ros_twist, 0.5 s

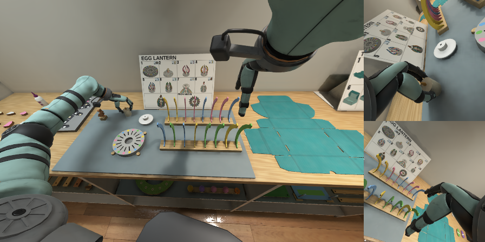R 403 -36 325, 0 0 -100, 100 0 0, 81, tips 13 -10 103, 18 89 104, 3 89 105. L 557 486 47, 0 0 -100, -71 71 0, 30, tips 13 -17 104, 18 -60 106, 3 -60 105. Base. Head 16 39. Camera 149 25 495, 65 21 -73, 27 -96 -4

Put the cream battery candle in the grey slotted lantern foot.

right_twist: {linear: {x: 0.000, y: 0.000, z: 0.000}, angular: {x: 0.00, y: 0.00, z: 0.00}}
right_gripper: {position: 0.081}
right_thumb: {thumb_x: 0.000, thumb_y: 0.000, thumb_z: 0.000}
right_index: {index_x: 0.000, index_y: 0.000, index_z: 0.000}
right_middle: {middle_x: 0.000, middle_y: 0.000, middle_z: 0.000}
left_twist: {linear: {x: -0.009, y: -0.005, z: 0.035}, angular: {x: 0.00, y: 0.00, z: -0.04}}
left_gripper: {position: 0.015}
left_thumb: {thumb_x: 0.000, thumb_y: -0.006, thumb_z: 0.000}
left_index: {index_x: -0.002, index_y: 0.006, index_z: -0.001}
left_middle: {middle_x: 0.000, middle_y: 0.005, middle_z: 0.001}
cmd_vel: {linear: {x: 0.000, y: 0.000}, angular: {z: 0.000}}
head: {pan: 0.00, tilt: 0.00}
